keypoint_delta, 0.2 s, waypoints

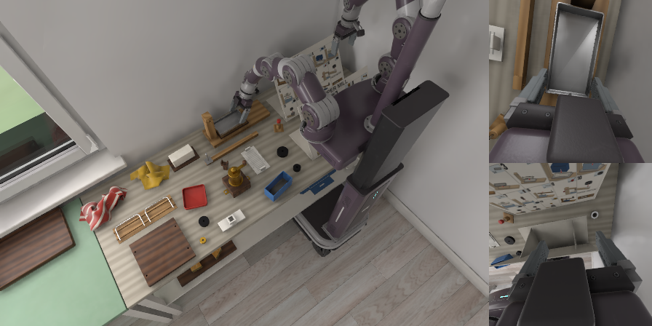R 380 995 1175, 0 100 0, 83 0 56, 94. L -131 1270 1029, -39 88 -26, -55 0 83, 86. Base. Camera 1345, -6 86 50, 100 7 0

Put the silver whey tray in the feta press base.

R500500500 L500510509507501471495488493 B500500500
